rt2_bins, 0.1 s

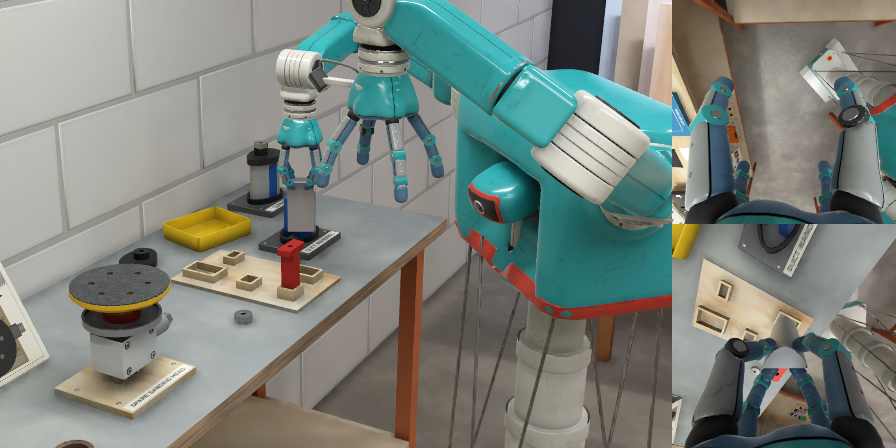R 358 -362 194, 0 0 -100, -49 87 0, 25, tips 0 -20 123, 22 0 123, 0 18 122, -19 0 122. L 418 276 419, 0 0 -100, 0 -100 0, 126, tips 0 73 123, 73 0 123, 0 -73 123, -73 0 123. Base. Camera 796 1379 801, -26 -90 -36, -96 28 1

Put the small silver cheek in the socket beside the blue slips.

0 127 120 128 128 128 167 234 128 128 128 127 127 128 128 128 128 128 127 128 128 128 128 128 128 128 0 128 128 128 128 128 128 128 128 128 128 128 128 128 128 128
